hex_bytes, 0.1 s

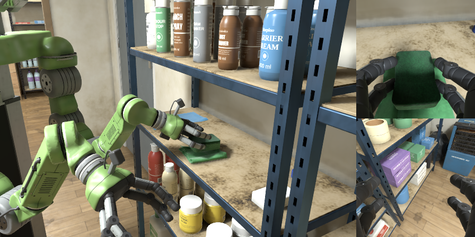R -48 365 423, 75 47 -47, -54 0 -84, 99, tips 18 -58 147, 18 57 147, -18 57 147, -18 -58 147. L 76 389 888, 85 47 25, 28 0 -96, 52, tips 18 34 147, 18 -34 147, -18 -34 147, -18 34 146. Camera 452, 0 34 94, 100 0 0

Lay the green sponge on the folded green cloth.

8008008008008008003618008008008008008008008008008008008007CB80381B80080080096A800800800800800800800800800800800800
